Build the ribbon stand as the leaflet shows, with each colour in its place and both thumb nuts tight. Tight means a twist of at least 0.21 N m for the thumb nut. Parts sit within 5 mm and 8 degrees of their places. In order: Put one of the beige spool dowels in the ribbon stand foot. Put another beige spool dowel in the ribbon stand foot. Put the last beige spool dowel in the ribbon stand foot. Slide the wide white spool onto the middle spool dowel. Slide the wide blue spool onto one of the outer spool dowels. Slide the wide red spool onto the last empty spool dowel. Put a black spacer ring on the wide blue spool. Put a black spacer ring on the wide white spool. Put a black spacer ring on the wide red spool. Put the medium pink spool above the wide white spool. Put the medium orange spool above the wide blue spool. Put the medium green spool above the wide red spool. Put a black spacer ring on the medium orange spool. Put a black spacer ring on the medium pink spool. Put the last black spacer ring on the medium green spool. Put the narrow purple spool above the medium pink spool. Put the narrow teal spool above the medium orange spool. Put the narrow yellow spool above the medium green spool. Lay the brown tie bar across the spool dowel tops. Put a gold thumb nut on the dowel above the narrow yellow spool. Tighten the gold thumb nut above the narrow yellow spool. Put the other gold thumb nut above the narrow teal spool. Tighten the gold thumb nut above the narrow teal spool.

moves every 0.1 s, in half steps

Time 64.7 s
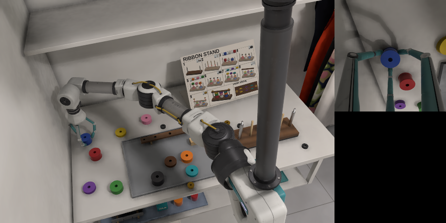C544 R381780489499600496592500461049t500470698i527516698m474516699e470703486

R508482498i474485492m527484491
R526468493t500519495i476485492m524485492e514486514
R552458487t500517496i477486493m523486493
R581448480t500516496i479487493m521487493
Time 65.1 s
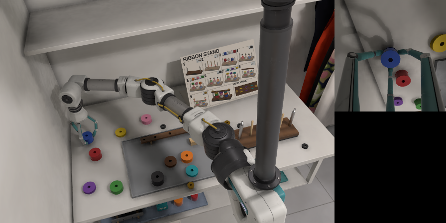C544 R386776488499600497592500461049t500470698i527516699m474516699e473701489

R603442475i479488494m521487494
R615438473t500515497i480488494m520488494
R619436471498498498500m521487494
R621434471
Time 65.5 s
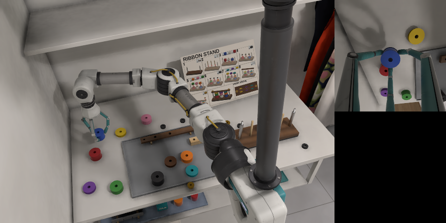C544 R402768484498600497592501461049t500470698i527516699m474516699e489698499

R621436471498498498500
R621434471m519488494
R619436471t500515497i481489495m519489495
R619436471
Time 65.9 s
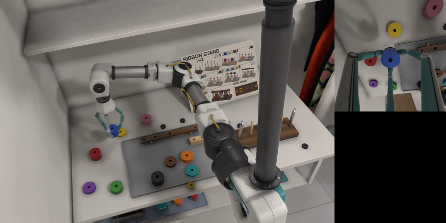C544 R424756479498600497592501462049t500470699i527516699m474516699e506696506

R619438471498498498500t500514497e587502520
R621438471
R621438471t500513497i482490495m518489495
R619440471e586484508
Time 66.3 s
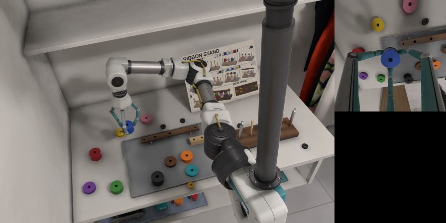C544 R443746475498600496593501462049t500470699i527516699m474516699e521696509

R613442473500498498500e590464503
R599450477e586454500
R580458482e570454496
R550472487e546470497
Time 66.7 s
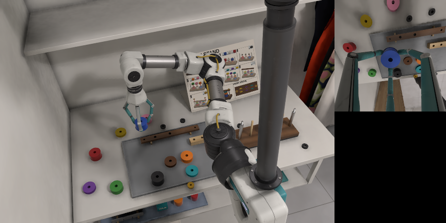C544 R458740472498600497593501463049t500470699i527516699m474516699e535690509

hold
hold
hold
hold
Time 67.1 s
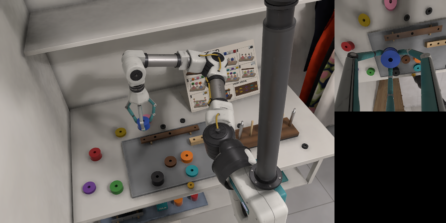C544 R460738471499600496593500463049t500470699i527516699m474516699e538688509

hold
hold
R502498500
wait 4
B498501494
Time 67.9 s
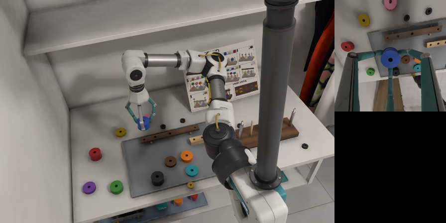C544 R460738471499600496593500463049t500470699i527516699m474516699e538688509

B494502484
B490503472
B486504461
B482505450
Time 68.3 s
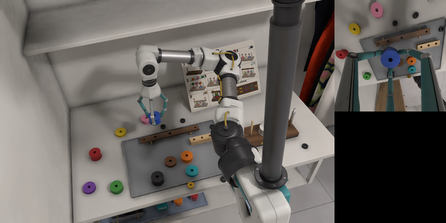C544 R475738480498600496589500455049t500470699i527516699m474516699e552688510

B479506441
B476508433
B474509427
B472509422
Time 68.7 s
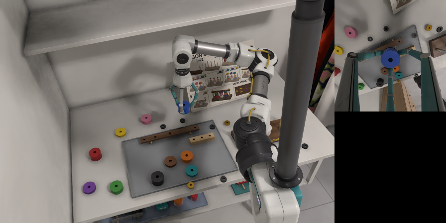C544 R510738495498600497578500438049t500470699i527516699m474516699e589688509

B471509420
B471510419
B471510420
B472509422
